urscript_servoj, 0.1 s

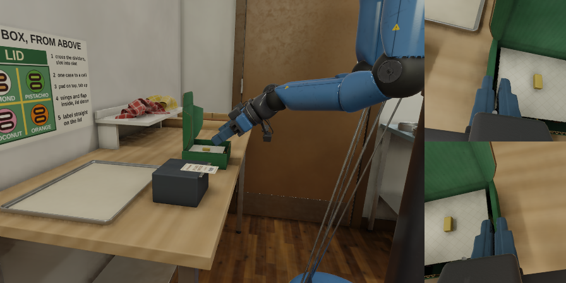R joints -15 -10 93 0 -31 5, 520 -99 895, 76 20 -62, 21 -98 -6, 6. L joints -36 -9 92 -45 -51 68, 484 70 897, 77 11 -62, 19 -98 6, 9. Torso joints 812. Base. Camera 209 850 1100, 34 -91 -24, -93 -35 3
servoj([-0.2599, -0.1819, 1.6223, -0.0072, -0.5419, 0.0821]) # right
rq_move(239) # right
servoj([-0.6368, -0.1643, 1.6137, -0.7846, -0.8946, 1.1891]) # left
rq_move(232) # left
set_torso([0.812])
set_base([0.000, 0.000, 0.0000])

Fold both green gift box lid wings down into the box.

servoj([-0.2088, -0.1427, 1.6882, 0.0900, -0.7834, -0.1007]) # right
rq_move(232) # right
servoj([-0.5610, -0.1684, 1.7140, -0.5470, -0.9678, 0.8793]) # left
rq_move(230) # left
